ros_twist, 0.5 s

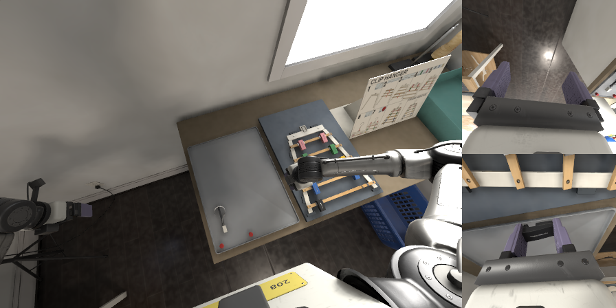R 284 -315 78, 0 1 -100, -100 -2 0, 47. L 386 472 211, 0 0 -100, 0 -100 0, 94. Base. Head -18 69. Camera 213 -17 800, 35 -11 -93, -31 -95 0

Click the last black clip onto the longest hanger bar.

right_twist: {linear: {x: -0.099, y: -0.250, z: -0.001}, angular: {x: -0.01, y: 0.00, z: 0.00}}
right_gripper: {position: 0.038}
left_twist: {linear: {x: 0.000, y: 0.000, z: 0.000}, angular: {x: 0.00, y: 0.00, z: 0.00}}
left_gripper: {position: 0.094}
cmd_vel: {linear: {x: 0.000, y: 0.000}, angular: {z: 0.000}}
head: {pan: 0.00, tilt: 0.00}
